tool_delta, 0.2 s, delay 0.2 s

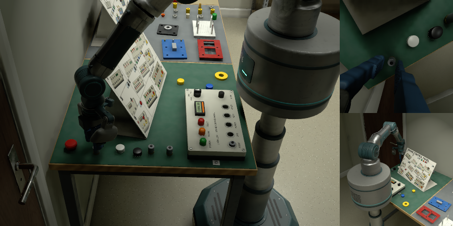R -199 862 862, 0 100 0, 64 0 -77, 30. Base. Camera 911, 3 64 77, 100 -4 0

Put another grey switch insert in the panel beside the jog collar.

R499498523500500500500 B500500500
